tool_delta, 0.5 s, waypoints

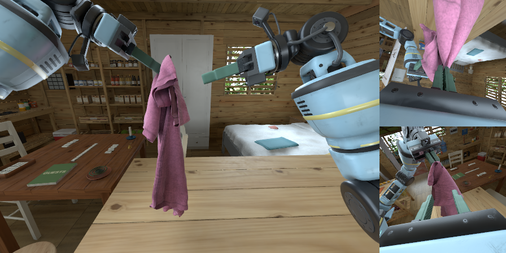R 44 -4 350, -93 31 18, 20 0 98, 46. L -76 -27 372, 80 56 20, -24 0 97, 4. Base. Head 0 18. Camera 1326, 0 31 95, 100 0 0

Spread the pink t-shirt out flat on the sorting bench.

R560495522500501499498 L500500500500500500501 B500500500
